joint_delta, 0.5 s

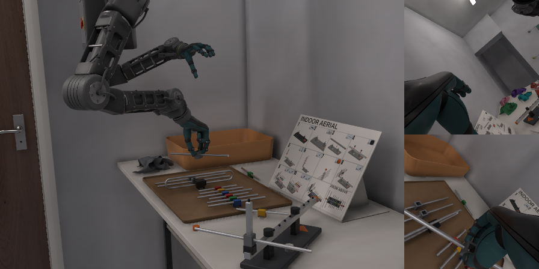R joints -36 26 -28 128 -14 -49 17, 261 -127 174, 5 -9 -99, 91 42 1, 17, tips 15 30 124, 24 62 125, 7 63 125, -10 43 57. L joints -19 26 7 135 96 -63 -58, 359 121 459, 24 -66 -71, -24 67 -70, 96, tips 15 12 123, 21 -106 124, 4 -106 125, -13 -107 122. Torso joints 618. Base. Camera -186 -1776 579, 27 94 -20, 96 -28 -4

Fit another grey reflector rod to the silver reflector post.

R302394760583442557730485t502518494i498490497m499491496r500500500 L500500500500499500500500 B500500500
